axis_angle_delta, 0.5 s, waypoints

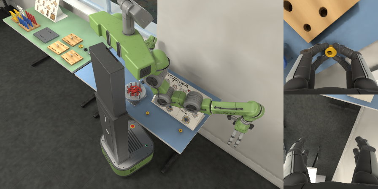R 371 -648 345, 0 0 -100, 87 49 0, 126, tips 18 -74 147, 18 74 147, -18 74 147, -18 -74 147. L 530 414 18, 0 0 -100, 38 92 0, 9, tips 19 12 146, 18 -13 146, -18 -12 146, -18 13 146. Base. Camera -465 -822 1462, 37 50 -78, 83 -56 4

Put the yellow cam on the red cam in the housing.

right position: 0.0 0.0 0.0
left position: -1.4 -3.5 5.5; rotation: 0.07 -0.09 0.99 1.9; gripper: 0.7; thumb: -0.1 -0.1 -0.1; index: 0.0 0.0 0.0; middle: 0.1 0.1 -0.1; ring: 0.1 0.0 0.0
base: 0.0 0.0 0.0
